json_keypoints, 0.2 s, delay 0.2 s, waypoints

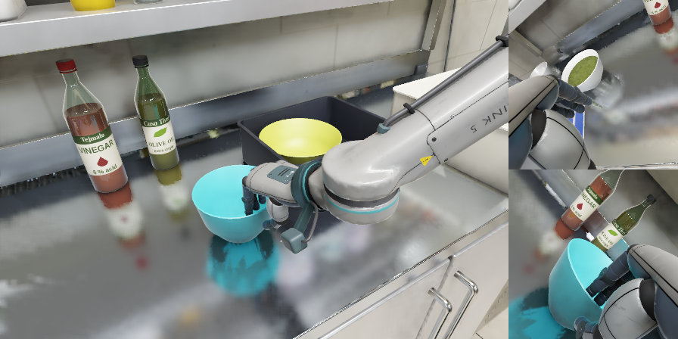R 609 -11 92, 34 -2 -94, 93 18 33, 22, tips 15 28 122, 21 64 123, 4 65 123, -13 66 120, -28 68 108. L 480 347 279, 0 0 -100, -95 -31 0, 93, tips 15 10 122, 21 -103 119, 4 -105 123, -13 -106 119, -28 -102 98. Camera 285 201 442, 70 -45 -56, -57 -82 -5
{"right": {"points": [568.7, -8.5, 204.5, 589.5, -14.9, 84.6, 628.7, -7.5, 98.5], "thumb": [15.0, 27.5, 121.8], "index": [21.0, 64.4, 123.0], "middle": [3.8, 65.3, 122.8], "ring": [-12.5, 66.0, 119.7], "little": [-27.7, 67.9, 107.9]}, "left": {"points": [480.5, 347.3, 398.5, 426.8, 329.5, 278.5, 534.2, 364.8, 278.5], "thumb": [15.0, 9.7, 122.0], "index": [21.3, -103.4, 119.1], "middle": [4.0, -104.9, 122.9], "ring": [-12.5, -105.6, 119.4], "little": [-28.3, -101.5, 98.4]}}

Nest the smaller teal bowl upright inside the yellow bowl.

{"right": {"points": [568.3, -9.1, 203.9, 592.8, -14.8, 85.3, 625.0, -8.7, 96.7], "thumb": [15.2, 34.9, 119.8], "index": [21.0, 59.1, 121.6], "middle": [3.8, 62.9, 122.7], "ring": [-12.5, 58.4, 119.7], "little": [-27.7, 59.5, 107.7]}, "left": {"points": [480.1, 346.6, 398.8, 426.4, 329.2, 278.7, 533.9, 364.4, 278.8]}}
